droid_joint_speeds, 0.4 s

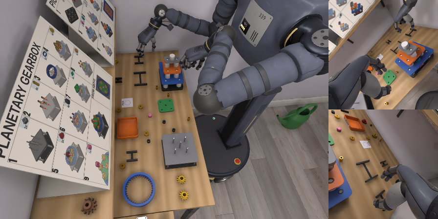R joints -9 17 28 112 43 -81 -37, 411 -386 922, 0 0 -100, 94 34 0, 60, tips 15 9 124, 24 84 125, 6 84 126, -10 40 66, -21 39 59. L joints 68 0 -102 129 29 -102 98, 275 -101 1033, 0 0 -100, -89 45 0, 38, tips 15 -20 124, 24 -73 125, 6 -73 125, -10 -40 66, -21 -39 60. Torso joints 837. Base. Camera 637 519 1710, -20 -53 -83, -95 32 3

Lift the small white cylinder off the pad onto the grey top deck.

done
